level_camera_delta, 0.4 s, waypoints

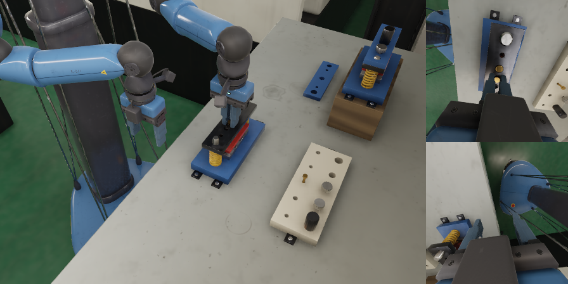R -159 690 675, 0 100 0, -87 0 50, 68. L 48 678 716, 0 100 0, 87 0 -50, 13. Base. Camera 789, 0 73 69, 100 0 0

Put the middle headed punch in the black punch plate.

R500500500500500500500 L500500500500500500510
